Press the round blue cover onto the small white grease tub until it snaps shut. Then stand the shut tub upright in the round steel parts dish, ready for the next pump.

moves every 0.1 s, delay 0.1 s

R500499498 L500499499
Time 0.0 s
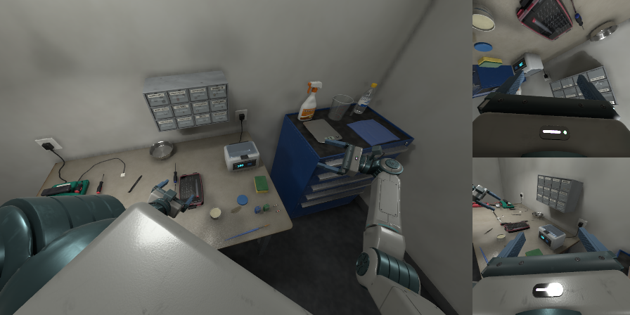C547 R589627371414508550546475585110e590625265 L444654346515552584415463538110e358595264

R500501498 L500501499e500503500
R500507498e501508501 L500507499e500510500
R501516499e501516501 L500516498e501519498
R501526499e501523501 L500526498e503529495
R501531499e501526501 L500531499e504534493
R500530499e500527501 L501530499e503534494
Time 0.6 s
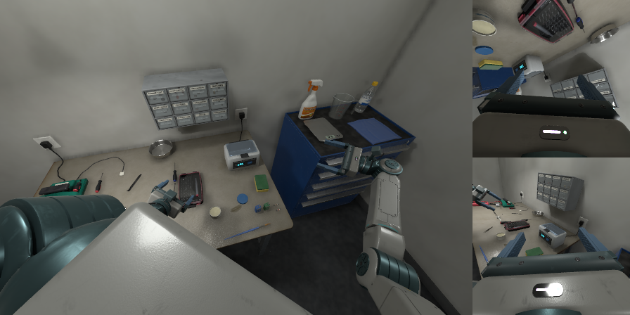C547 R589628371414508550546475585110e591626266 L444655346515552584415463538110e359598262

R500528498e500527501 L501528499e502531497
R500525498e500527501 L501525498e500528500
R500523498e501526501 L500523499e499525504
R501518499e501525501 L500518499e496518511
Re501517501 Le496511510
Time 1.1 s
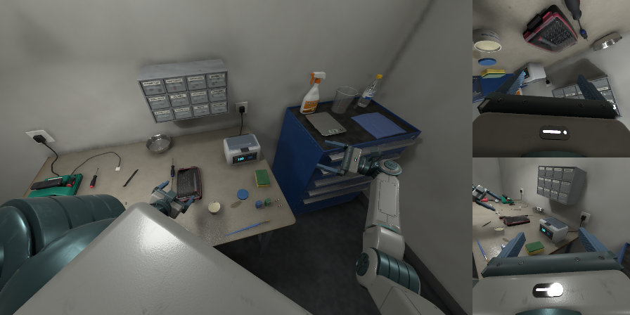C547 R589628371414508550546475585110e590626265 L444655346515552584415463538110e359597262

hold
hold
R500499498
hold
hold
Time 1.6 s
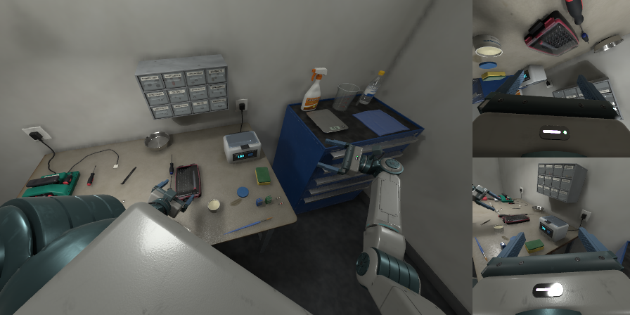C547 R589627371414508550547475585110e591625265 L444654346515552584415463538110e358595264

L501499499500499499500
L508499502500494495500
L517499504499488489500
L527499507499480481500
L536499509498474475500
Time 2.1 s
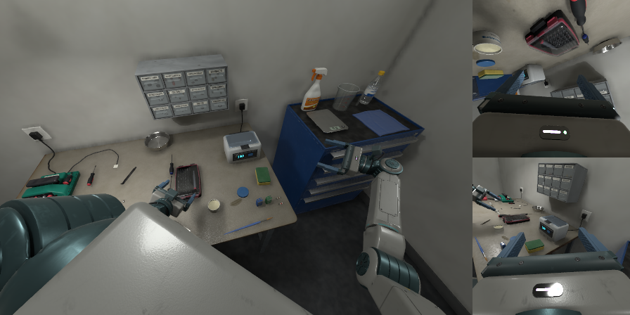C547 R589627371414508550546475585110e591625265 L446654346513552584411468533110e362602258

R501499498 L543500511497469469500
L547501512497465465500
L549502512497463462500
L549503512497462460500
L547504511497463459500
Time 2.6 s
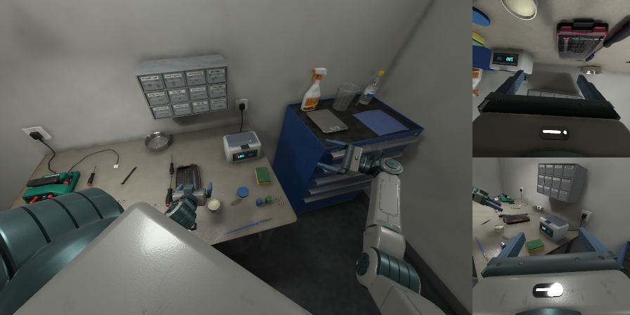C547 R589627371414508550547475585110e590625266 L462655352497553585401509491110e404640238

L545505510497463459468
L542506509497463459500
L541507509497462458500
L539508508497463458500
L538509508496463458500
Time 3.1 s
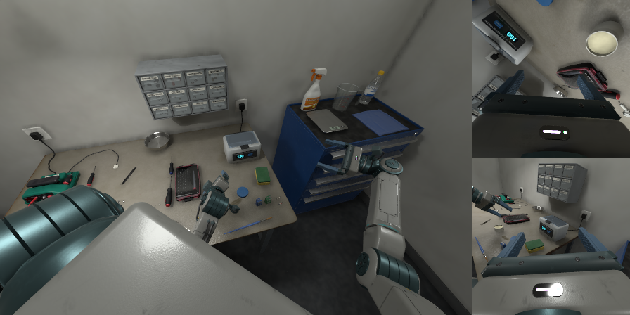C547 R588627371414508550547475585110e590625266 L480657356487562577440557444110e447651237

L535509507495463458500
L534510506494463458500
L532512505493464458500
L531513505492464458500
L528514504490464458500
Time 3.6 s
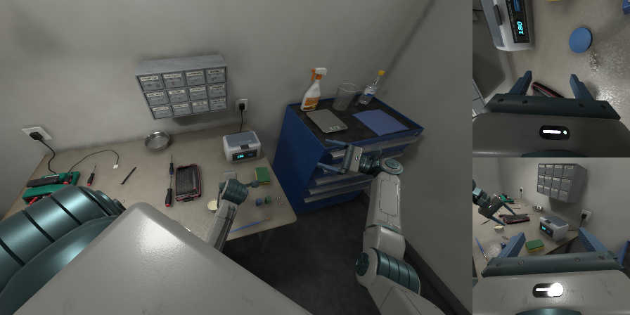C547 R588627371414508550547475585110e590625265 L495662359490575566515566427078e464653246

L527514504489464458500
L524514503488466460500
L521514502487470463500
L516512501487475469500
L511509500489481476500
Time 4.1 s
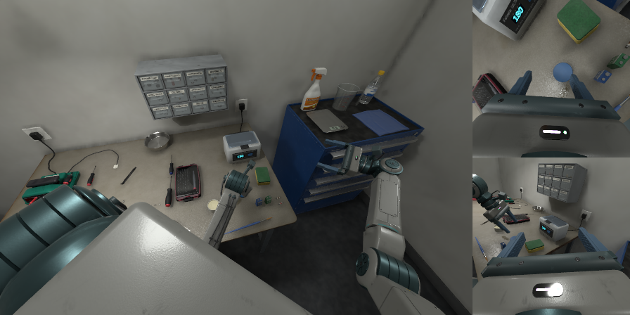C547 R588627371414508550547475585110e590625265 L506668360508585552578528443078e462654257

L508506500492487483500
L505503499495492489500
L502501499497496494500
L501500499
hold
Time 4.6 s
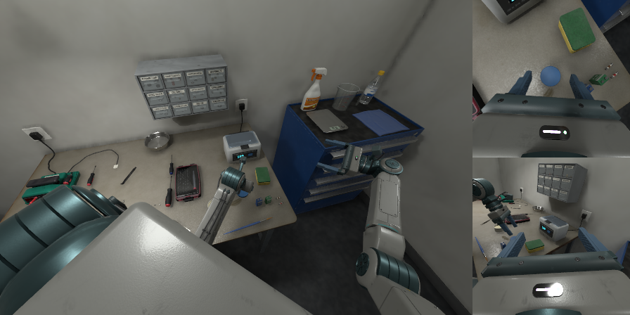C547 R588627371414508550546475585110e590625265 L509671361520587545591501458078e457655263

hold
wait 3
L499498499
L499497498
hold
hold
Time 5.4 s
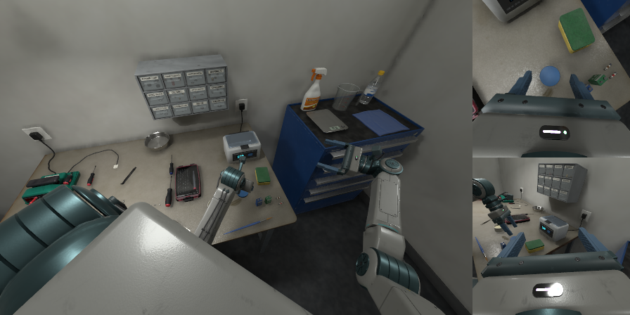C547 R588627371414508550546475585110e590625265 L509671361520587544591500459078e456655263

hold
L500501500
L500510501
L500521503
L500529503
L500531503
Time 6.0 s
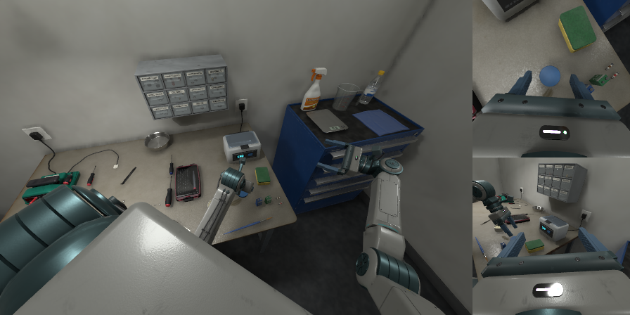C547 R588627371414508550546475585110e590625265 L510675361520588544591500459078e455655262

L500529502
L500525501
L500516500
L500508499
hold
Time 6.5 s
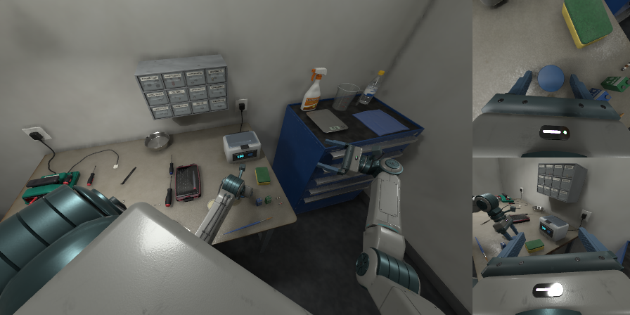C547 R588627371414508550546475585110e590625265 L510685362520588544591500459078e454655261

L499499499500499500460
L499499499500499500460
L500499499500500500460
L500499499500500500460
L500499499500500500490
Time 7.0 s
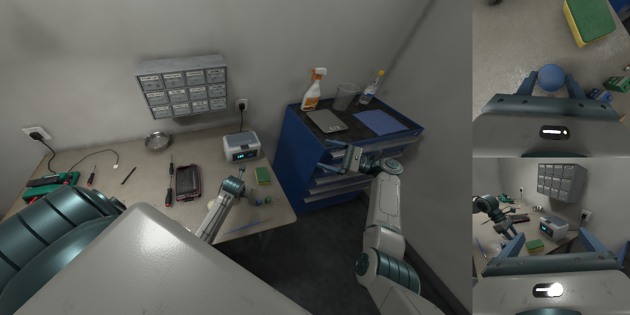C547 R588627371414508550546475585110e590625265 L510686362520588544591500459057e454655261

L500499500500500500490
L500499500500500500490
hold
hold
L499499499
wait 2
L498490498
L495479497500499500500
L489466493
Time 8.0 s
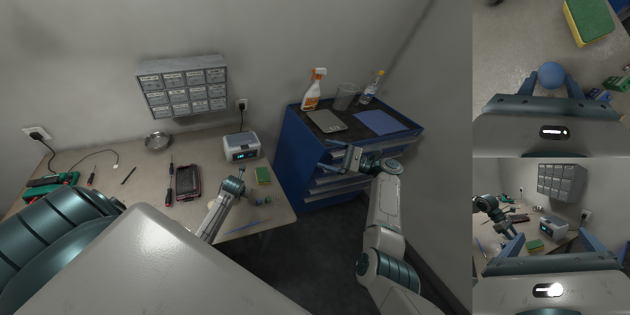C547 R588627371414508550546475585110e590625265 L509684362519588544591500459057e454655261

L481459489500498500500
L469461482500496500500
L458468476500495500500
L450479472500495500500
L447486470500495500500
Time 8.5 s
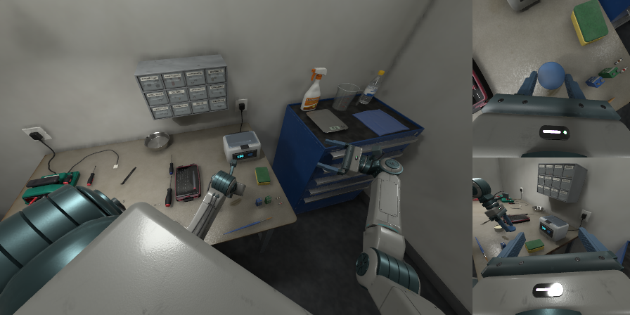C547 R588627371414508550546475585110e590625265 L498671356518587545593500463057e446655260

L448491471500495500500
L454493473500496500500
L464494479500497500500
L473496484500498500500
L483497490
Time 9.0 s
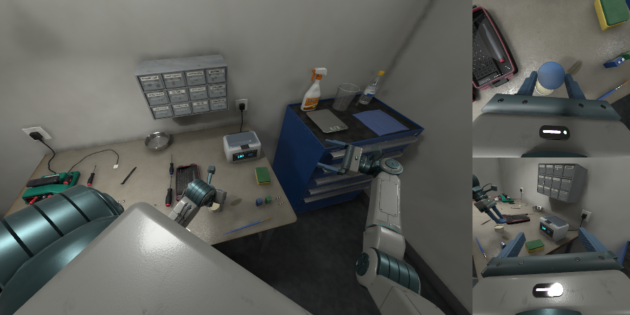C547 R589627371414508550546475585110e590625266 L480668346515587546595500469057e418649255

L490498494500499500500
hold
hold
hold
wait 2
L500504498497500501500
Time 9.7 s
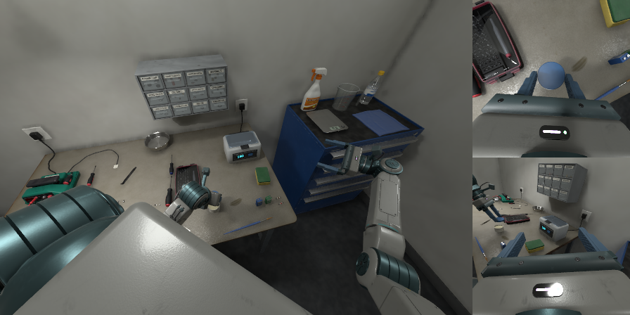C547 R588627371414508550546475585110e590625266 L476667344514587546595500470057e410646255

L500509498493500502500
L500516497489500503500
L500520497486500504500
L500519497487500504500
L500516497489500503500
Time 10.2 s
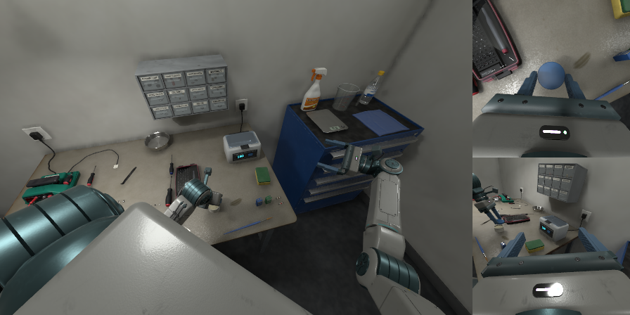C547 R588627371414508550546475585110e590625266 L476672343512592537595500470057e412647258

L499512497493500502500
L499510496
L498507493
L497504491501500500500
L498503492508500498500
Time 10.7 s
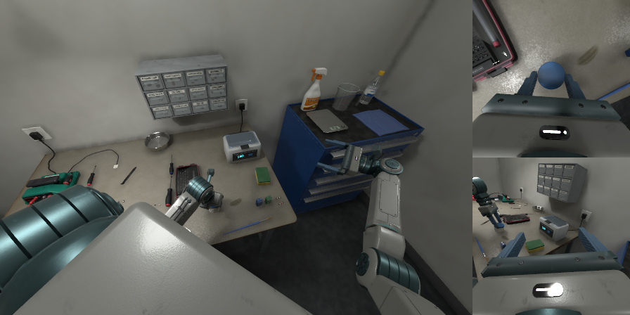C547 R588627371414508550546475585110e590625265 L476678342509596528595500470057e415648260

L499503495514500496500
L499504496517500495500
L499504497515500495500
L499505498510500497500
L500506499
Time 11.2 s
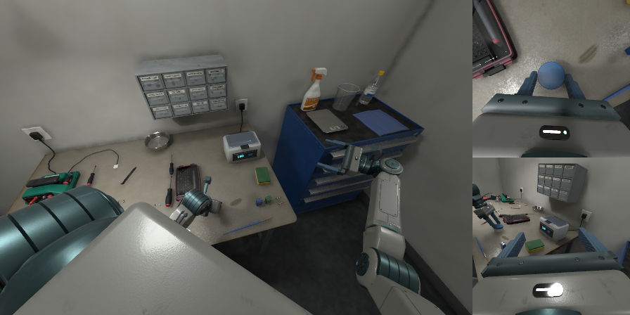C547 R588627371414508550546475585110e590625266 L475680340513590542595500470057e412646248

L500507499
L500508499
hold
hold
hold
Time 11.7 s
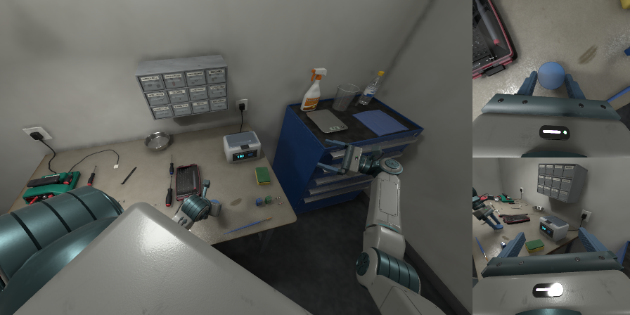C547 R589627371414508550546475585110e590625266 L475681341514587548595500470057e412645245

L500497499
L500486499
L498470501499497500500
L495456504500494500500
L483455515500491500500
L470463529500490500500
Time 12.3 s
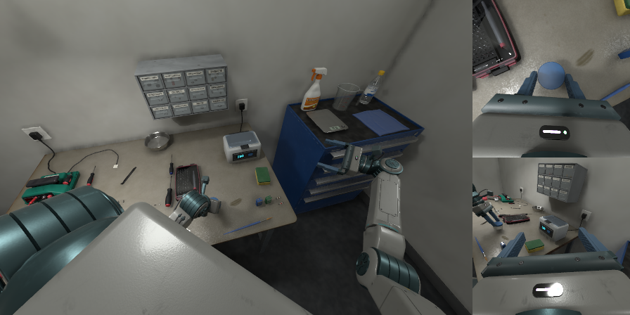C547 R588627371414508550546475585110e590625265 L475673341513588547596500473057e410645247

L458475542500490500500
L451484550500490500500
L449489552500490500500
L449490551500490500500
L450489550500491500500
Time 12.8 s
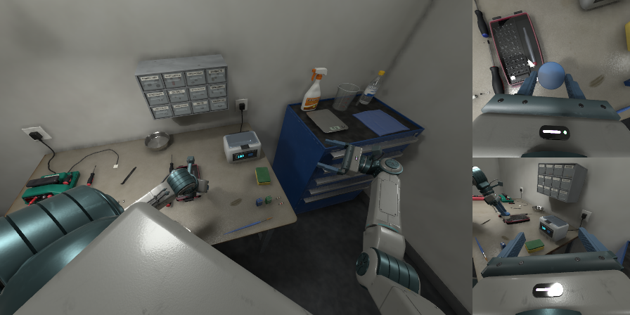C548 R589627371414509550546475585110e591625265 L458663359506588548599500488057e379623282

L450489550501491500500
L450490551501491500500
L449492551501490500500
L449494551500490500500
L449496551500490500500
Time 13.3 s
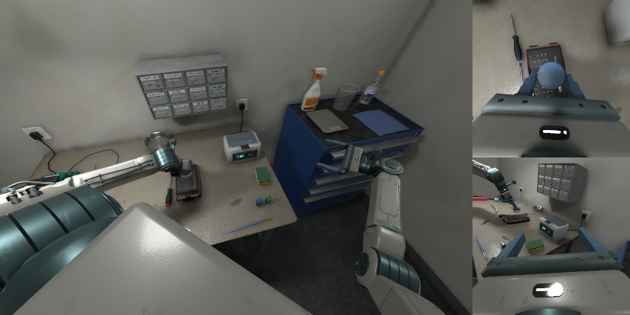C547 R589627371414508550546475585110e591625265 L437660381500587548600500501057e365592302

L450498551500491500500
L450500550501491500500
L449502550501491501500
L449504550501490501500
L450506550500490501500
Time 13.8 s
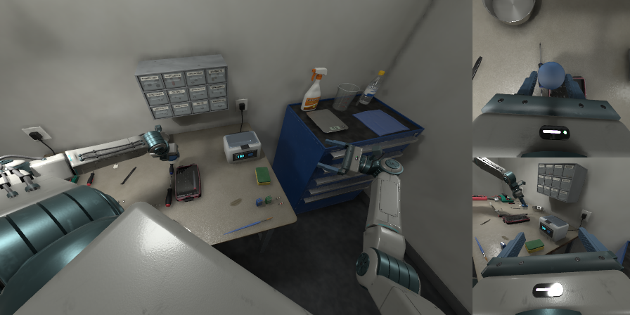C547 R589627371414508550546475585110e590625265 L417661402493588548599500514057e366588308

L451507549500490500500
L451507549501491500500
L451507549501491500500
L453507548501491501500
L456506545500491501500
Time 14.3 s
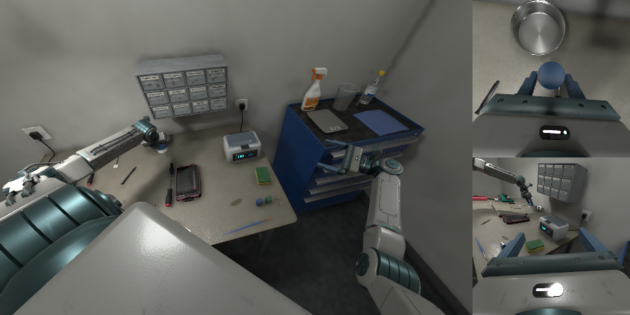C548 R589627371414508550546475585110e591625265 L396664424487588546596499528057e377602314

L465505536500493501500
L474504527500495501500
L485502515
hold
hold
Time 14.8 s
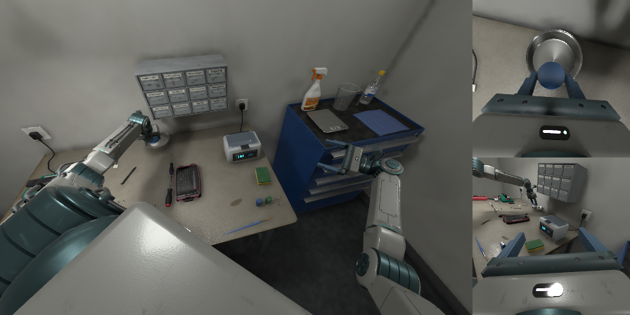C548 R589627371414508550547475585110e590625264 L383667437483588545593500536057e387607322

L501497499501500500500
hold
hold
L501498498
hold
hold
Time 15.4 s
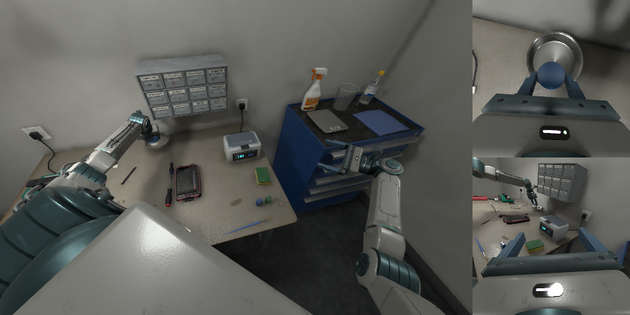C548 R589627371414508550546475585110e591625265 L383667437483587545593500536057e387607322

hold
hold
hold
L501497498
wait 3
L500502508
L500508517500499500500
L500517521
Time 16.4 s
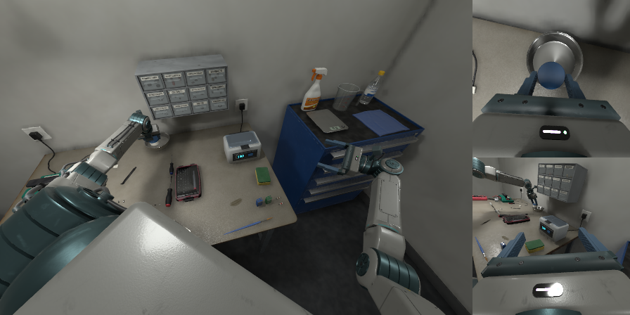C547 R589627371414508550546475585110e591625265 L383667438483587545593500536057e387607322

L500523517
L500523509500500501500
L500519503
L500511499
hold
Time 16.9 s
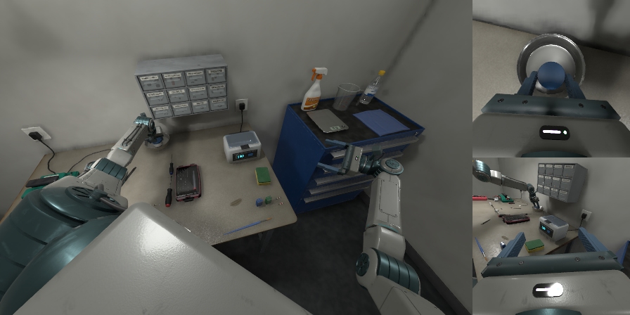C548 R589627371414508550546475585110e590625265 L383677444482588545593500536057e400611330

hold
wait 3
L501499498500500499521
hold
hold
hold
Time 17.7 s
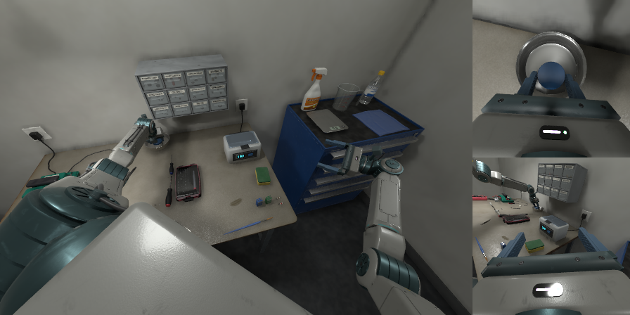C547 R589627371414508550546475585110e590625265 L383677444482587545593500537057e400611330

hold
L500497499500500500500
L500491496
L502481491
L507471480
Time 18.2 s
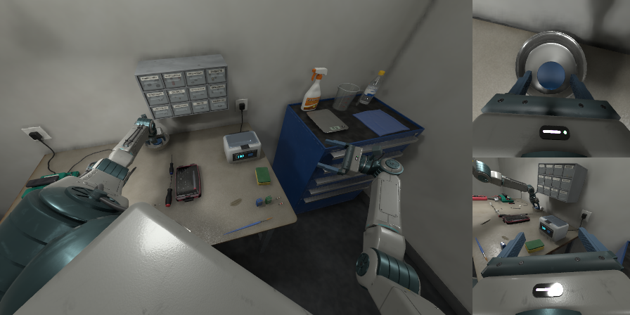C548 R589627371414508550546475585110e590625265 L383677444482588545593500537078e400611330

L512464466
L517461455
L520461449
L520466452
L517472460
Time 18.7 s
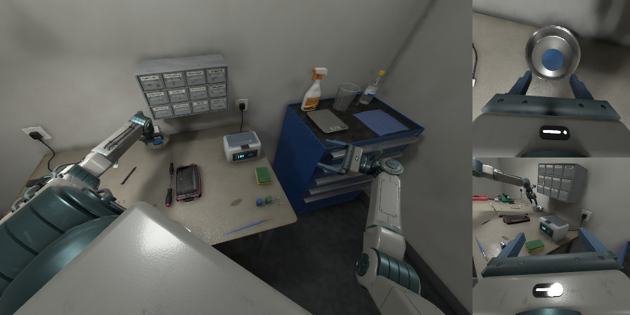C547 R589627371414508550546475585110e591625265 L388662430482587546593500537078e377600315

L513481472
hold
hold
L501498497
hold
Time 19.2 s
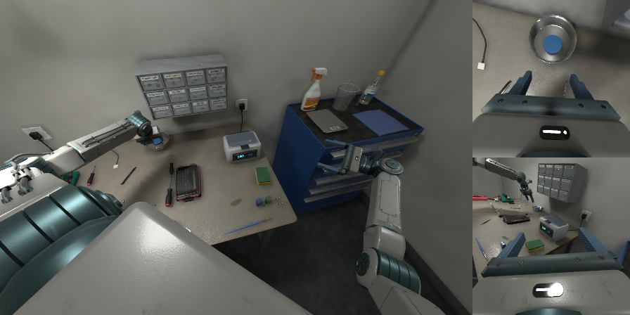C547 R589627371414508550546475585110e591625265 L392657421482587545593500537078e370590313

hold
hold
hold
hold
hold
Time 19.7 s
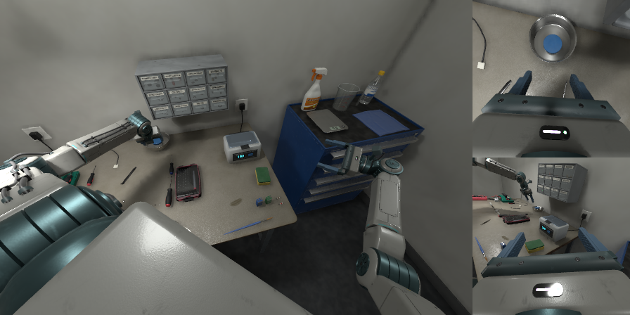C547 R589627371414508550546475585110e591625265 L392657421482588545593500537078e370590313

hold
hold
hold
hold
hold
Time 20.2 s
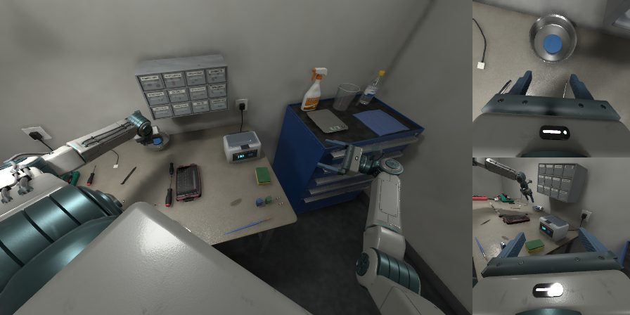C548 R589627371414508550546475585110e591625265 L392657421482588545593500537078e370590313

done
